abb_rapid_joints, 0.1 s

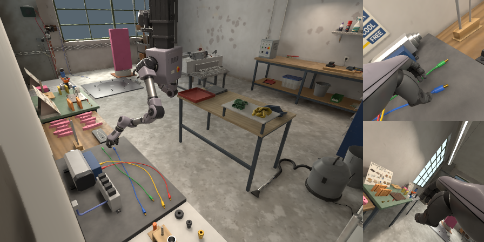R joints 0 1 128 0 -50 0, 538 -276 385, 66 -1 -75, 75 1 66, 37, tips 15 21 125, 23 73 125, 5 73 125, -11 40 66, -27 38 59. L joints -40 26 104 -21 -55 95, 218 479 60, 5 -2 -100, -44 -90 0, 37, tips 15 -21 124, 23 -73 125, 5 -73 125, -11 -40 66, -27 -38 59. Torso joints 638. Base. Camera -829 1405 989, 38 -79 -48, -90 -44 1
T_ROB_R: MoveAbsJ [-0.2,1.4,128.1,0.4,-49.9,0.3], vmax, fine, tool0;
T_ROB_R: g_MoveTo 36.9;
T_ROB_R: Set_thumb [15.1,20.9,124.5];
T_ROB_R: Set_index [22.8,73.0,125.5];
T_ROB_R: Set_middle [5.0,72.7,125.0];
T_ROB_R: Set_ring [-11.3,40.0,66.2];
T_ROB_R: Set_little [-27.0,37.6,59.3];
T_ROB_L: MoveAbsJ [-40.0,25.8,103.8,-20.7,-54.6,94.6], vmax, fine, tool0;
T_ROB_L: g_MoveTo 37.4;
T_ROB_L: Set_thumb [15.1,-20.5,124.2];
T_ROB_L: Set_index [22.8,-73.1,125.3];
T_ROB_L: Set_middle [5.0,-72.8,125.4];
T_ROB_L: Set_ring [-11.3,-40.0,65.6];
T_ROB_L: Set_little [-27.0,-37.6,59.4];
Set_torso [638.1];
Set_base [0.0,0.0,0.0];

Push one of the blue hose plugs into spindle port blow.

T_ROB_R: MoveAbsJ [-0.2,1.4,128.1,0.5,-49.9,0.3], vmax, fine, tool0;
T_ROB_R: g_MoveTo 37.5;
T_ROB_R: Set_thumb [14.6,20.4,124.6];
T_ROB_R: Set_index [22.4,73.2,125.5];
T_ROB_R: Set_middle [5.0,72.9,125.1];
T_ROB_R: Set_ring [-11.3,40.0,66.5];
T_ROB_R: Set_little [-27.0,37.6,58.6];
T_ROB_L: MoveAbsJ [-40.0,25.0,102.8,-21.2,-49.9,90.6], vmax, fine, tool0;
T_ROB_L: g_MoveTo 37.5;
T_ROB_L: Set_thumb [15.1,-20.7,124.2];
T_ROB_L: Set_index [22.6,-73.0,125.3];
T_ROB_L: Set_middle [5.0,-73.6,125.7];
T_ROB_L: Set_ring [-11.6,-39.8,66.2];
T_ROB_L: Set_little [-27.3,-37.4,59.2];
